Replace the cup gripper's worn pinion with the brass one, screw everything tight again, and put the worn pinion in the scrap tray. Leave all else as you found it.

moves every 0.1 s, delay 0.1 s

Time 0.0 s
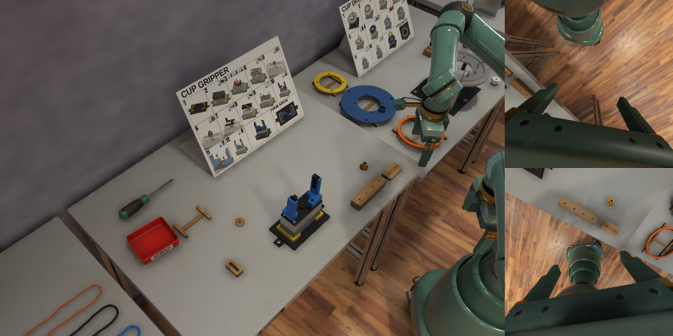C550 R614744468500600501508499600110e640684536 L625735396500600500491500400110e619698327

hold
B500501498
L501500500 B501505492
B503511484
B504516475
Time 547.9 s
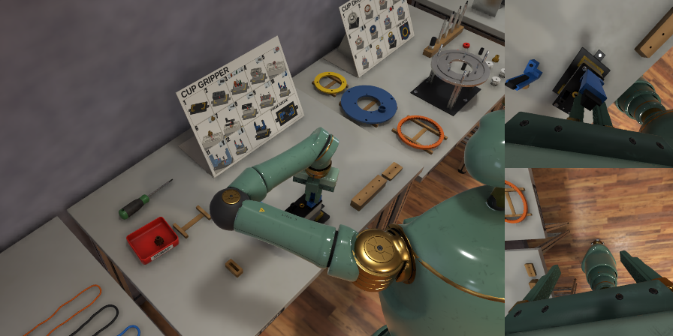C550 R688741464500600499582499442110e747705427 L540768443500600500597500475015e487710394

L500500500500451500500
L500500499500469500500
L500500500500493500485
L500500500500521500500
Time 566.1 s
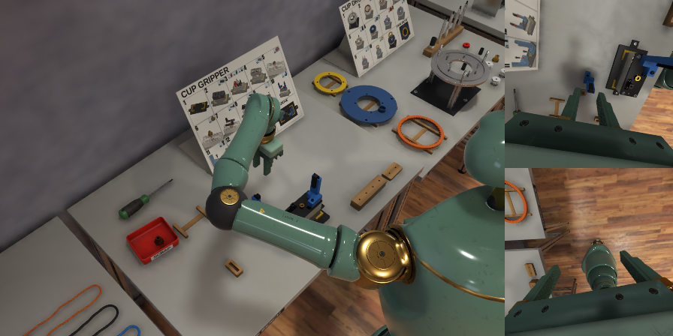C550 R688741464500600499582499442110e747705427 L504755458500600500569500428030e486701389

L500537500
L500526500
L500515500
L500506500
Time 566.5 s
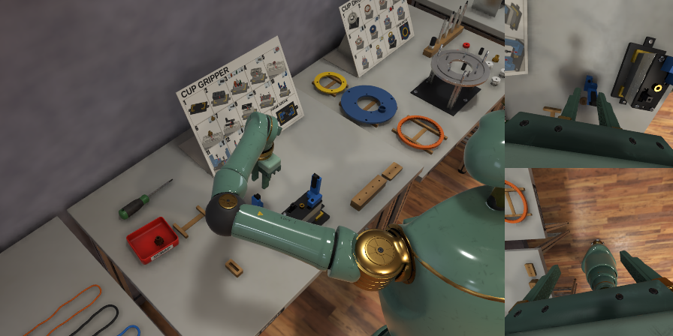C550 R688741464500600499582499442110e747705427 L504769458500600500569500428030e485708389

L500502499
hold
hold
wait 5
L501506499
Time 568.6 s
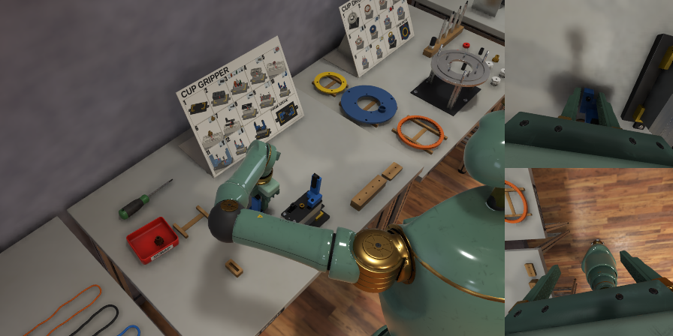C550 R688741464500600499582499442110e747705427 L504793457500600500569500428030e486717391

L500499500500500500500
L500499499
hold
hold
L501493500
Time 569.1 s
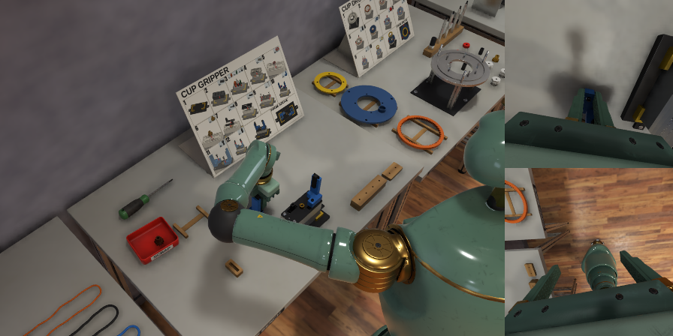C550 R688741464500600499582499442110e747705427 L504793457500600500570500428018e486717391

L501485500
L500475499
L500465499
L500457500
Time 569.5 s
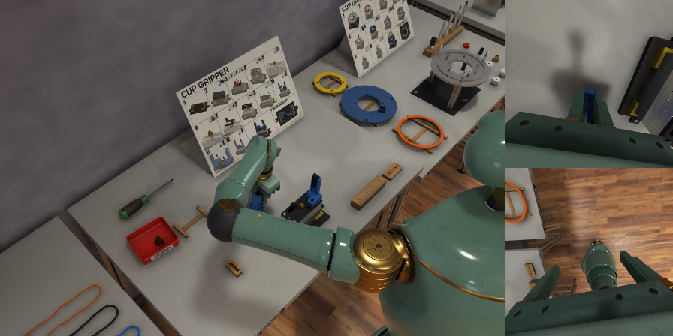C550 R688741464501600499582499442110e747705427 L504787457500600501570501428018e485715390

L501453500
L506456496
L511463490
L520474481
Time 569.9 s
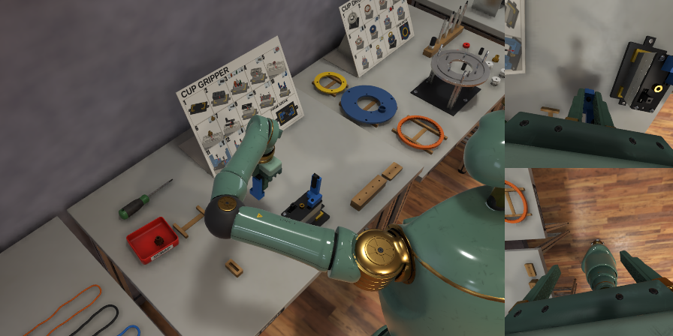C550 R688741464501600499582499442110e747705427 L505768457500600501570501428018e485708387

L529484472
L533491467
L533497467
L526504475
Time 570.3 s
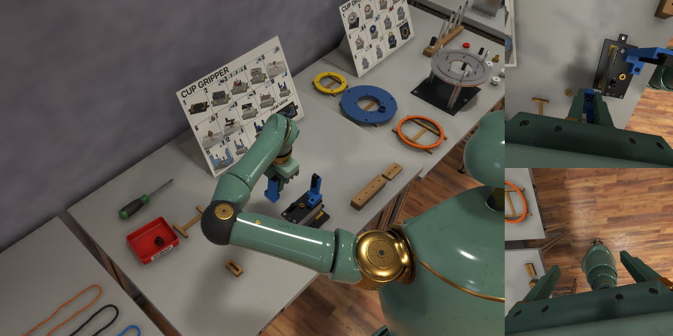C550 R688741464500600499582499442110e747705427 L516760445499600501570501428018e483706381

L517509484
L509509492
L503507498
L500504500
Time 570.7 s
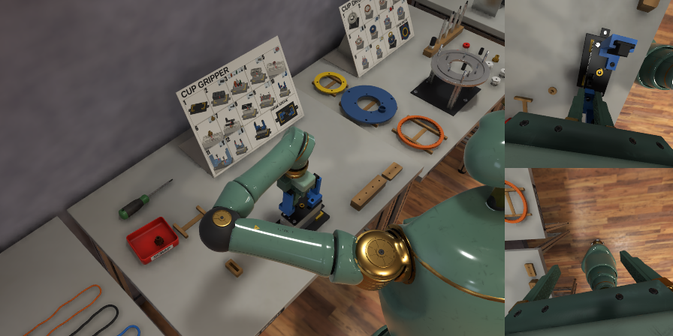C550 R688741464501600499582499442110e747705427 L524763438500600500570501428018e482707379

hold
hold
hold
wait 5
L503501502
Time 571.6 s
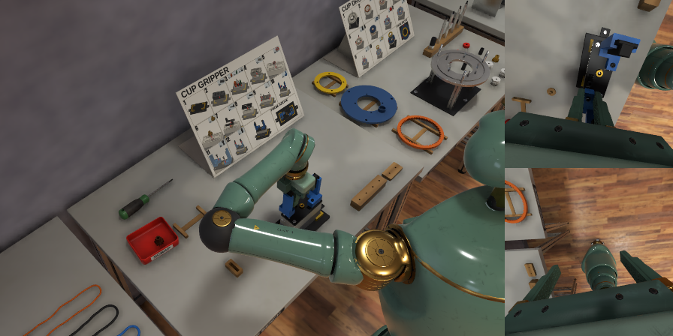C550 R688741464500600499582499442110e747705427 L524764438500600500570500428018e482708379

L505503504499500501500
L506505505499499501500
L506506506499499501500e503497512
L504504504
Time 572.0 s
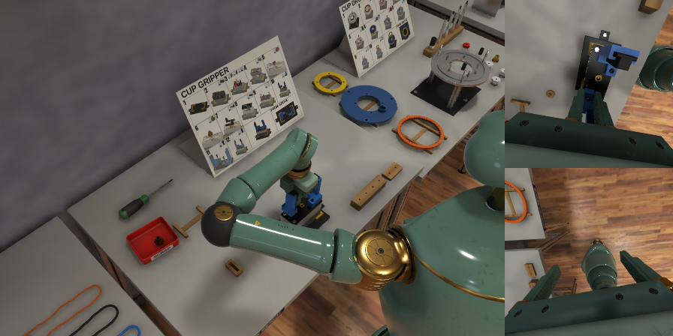C550 R688741464501600499582499442110e747705427 L527766440499600499570500429018e483708383

L501502501
L500503500
L500504499500499500500
L500502499500493500500
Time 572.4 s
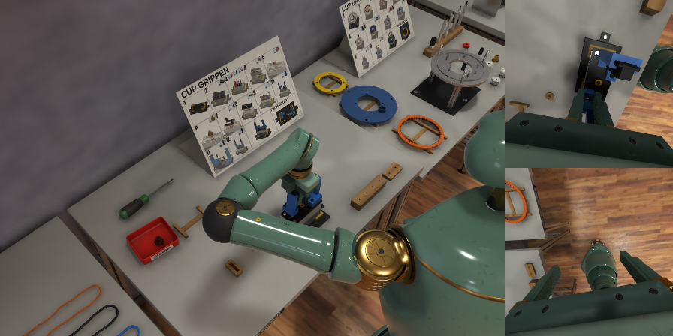C550 R688741464501600499582499442110e747705427 L527767441498600499571500429018e484707385

L500501500500488500500
L500500500500492500500
L500500500500498500500
L500500500500510500500
